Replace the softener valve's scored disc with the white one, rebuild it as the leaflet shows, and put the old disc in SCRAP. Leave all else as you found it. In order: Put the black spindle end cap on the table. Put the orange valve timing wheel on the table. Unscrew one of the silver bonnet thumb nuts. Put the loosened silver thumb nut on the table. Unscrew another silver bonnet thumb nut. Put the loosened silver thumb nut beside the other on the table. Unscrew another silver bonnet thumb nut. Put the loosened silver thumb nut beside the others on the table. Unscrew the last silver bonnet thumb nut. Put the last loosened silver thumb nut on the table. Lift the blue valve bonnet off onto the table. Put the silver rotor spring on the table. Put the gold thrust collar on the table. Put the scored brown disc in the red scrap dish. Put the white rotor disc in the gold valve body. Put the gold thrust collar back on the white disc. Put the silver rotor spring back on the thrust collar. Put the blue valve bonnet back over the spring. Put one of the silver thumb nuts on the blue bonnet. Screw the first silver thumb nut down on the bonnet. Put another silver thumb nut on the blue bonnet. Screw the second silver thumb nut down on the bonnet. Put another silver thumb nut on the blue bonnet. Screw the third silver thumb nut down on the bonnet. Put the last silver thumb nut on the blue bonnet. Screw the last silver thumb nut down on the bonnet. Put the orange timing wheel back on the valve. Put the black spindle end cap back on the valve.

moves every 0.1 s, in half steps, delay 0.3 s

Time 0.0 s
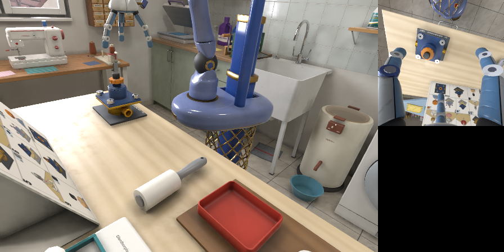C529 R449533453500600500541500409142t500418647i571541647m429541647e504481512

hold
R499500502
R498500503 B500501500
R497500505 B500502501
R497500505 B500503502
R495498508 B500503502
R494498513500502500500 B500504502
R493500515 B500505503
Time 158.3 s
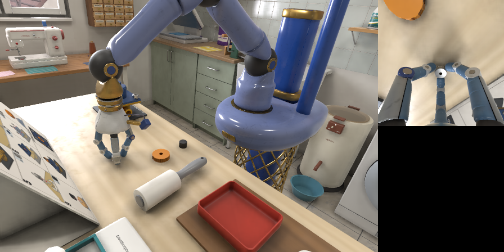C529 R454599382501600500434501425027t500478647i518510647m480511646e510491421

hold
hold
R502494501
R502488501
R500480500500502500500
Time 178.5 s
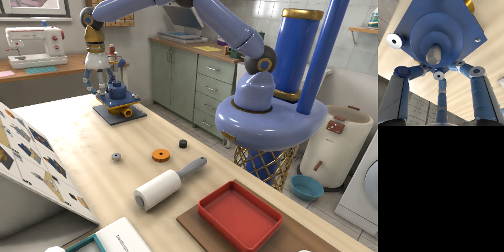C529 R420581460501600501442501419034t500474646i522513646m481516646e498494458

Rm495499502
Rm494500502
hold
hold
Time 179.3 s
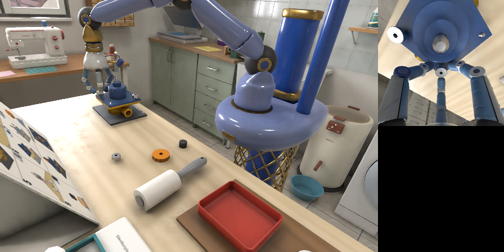C529 R418581460501600501441501419035t500474646i522513646m478513647e497495458

R498498489
R496500502t500504499
R495500508t500505499
R492498509t500506499
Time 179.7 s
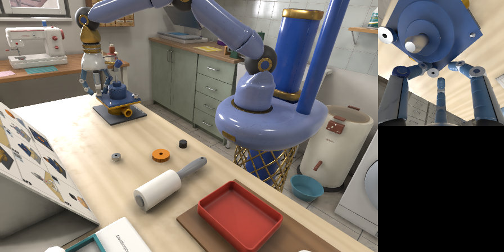C529 R418581457501600501441501419038t500470647i522513646m478513647e496496456

R489498510t500506499
R487498509
R485500505t500507498
R486500500
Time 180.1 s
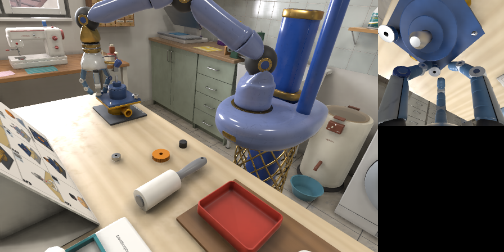C529 R417581458501600501441501419037t500471648i522513646m478513647e495497457

R487500499t500508498
R488500497t500508497
R492500505
R498500515t500509497
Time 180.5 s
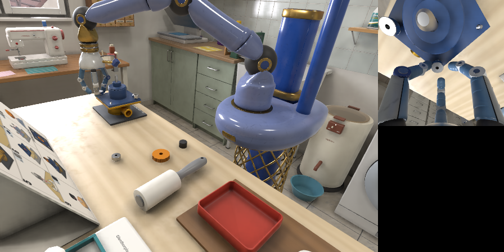C529 R415581459501600501441501419037t500471648i522513646m478513647e494500458

R501498522
R502498523
R505500515t500497501
R508500505t500494502
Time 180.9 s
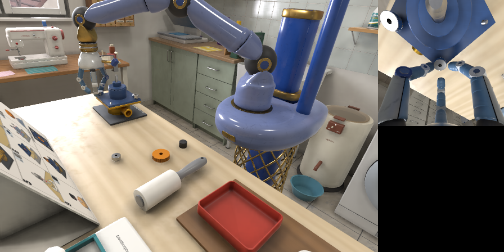C529 R414581462501600501442501419032t500479645i522513646m478513647e493501459

R512500503i499496500
R515500502i499495500
R514500504i499494500
R512500507i498493499
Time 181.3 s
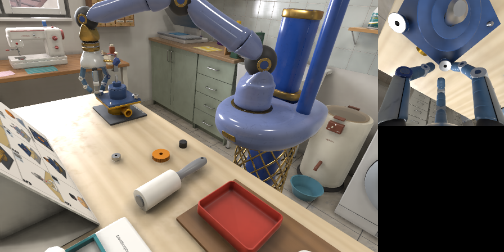C529 R415581463500600501441501419037t500475646i523518647m478513647e494499460

R511500509i498492498
R510498511i497491498
R506498513i496491498
R505500510i494493497
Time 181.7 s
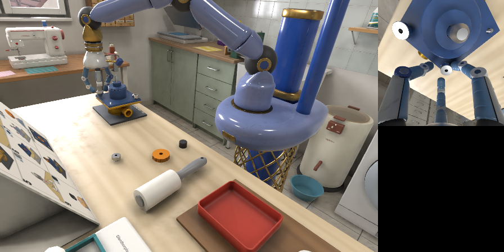C529 R418581464500600500441501419038t500474647i525516648m478513647e496496460

R511500502
R514498490i494497498
R515498484i496501499
R515500484i500504501
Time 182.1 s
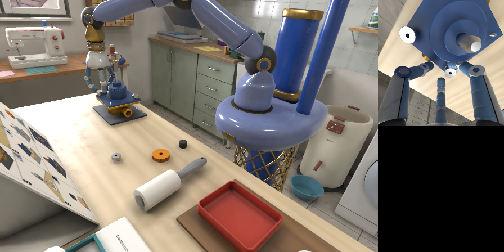C529 R420581466501600501441501419034t500474647i523508646m478513647e497495461

R509500486i502505502
R500500488
R498500489i502502501m504501499
R499500487m506502499
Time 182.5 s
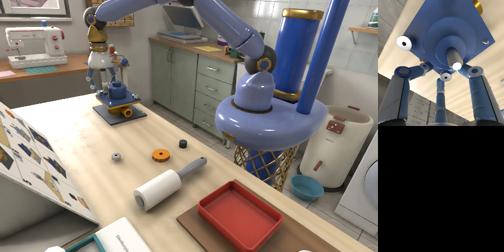C529 R422581463500600501441501419036t500474647i520511646m474512647e499492459

R501500487i501501500
R501500487m508502499
R504500486m509502498
R504500486m511502498
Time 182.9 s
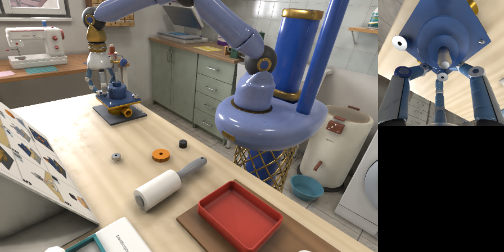C529 R422581461500600501441501419038t500474647i522512647m472512647e499492458

R497500486m511500497
R490500486m511498497
R482500487m507497498
R481500488m498498501
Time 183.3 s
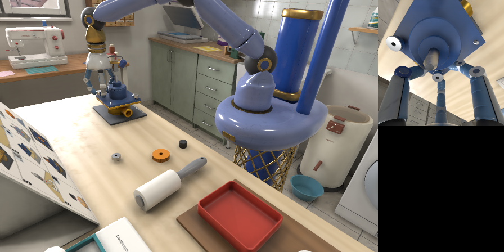C529 R421581458501600501442501419037t500474647i523513647m478516647e499493457

R486498496m495499501
R492498505m494499501
R493500512t500503499
R490500512t500504499
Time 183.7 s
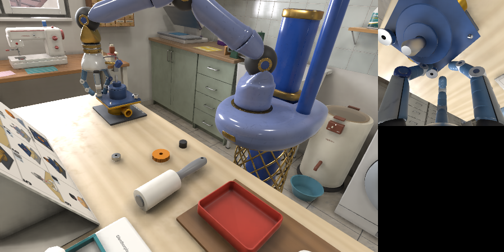C529 R418581456501600501441501419036t500471648i523513647m481513646e496496456

R489500510
R489500507t500505498
R485500505t500506498
R486500503
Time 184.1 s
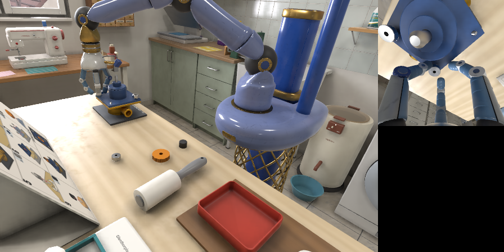C529 R417581458501600501441501419038t500471648i523513647m478513646e495497457

R487500499t500507498
R488500497t500508497
R491500506
R498500515t500509497
